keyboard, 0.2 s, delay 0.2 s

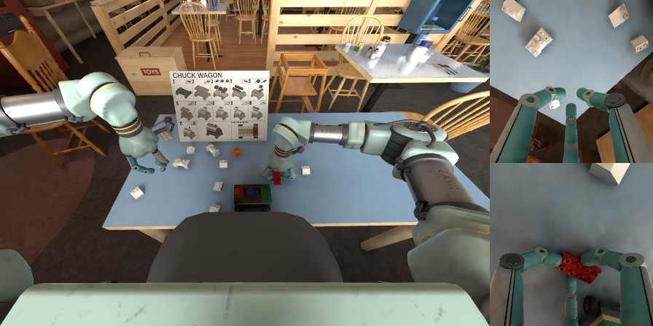R 129 564 376, 0 100 0, -6 0 -100, 34, tips 0 -25 132, 22 12 132, -22 12 132. L -283 421 316, 1 100 -1, 94 -2 -34, 21, tips 0 18 146, 16 -9 146, -16 -10 147. Base. Head 0 52. Camera 1284, 0 79 62, 100 0 0

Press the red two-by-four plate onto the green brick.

R> r4 x15
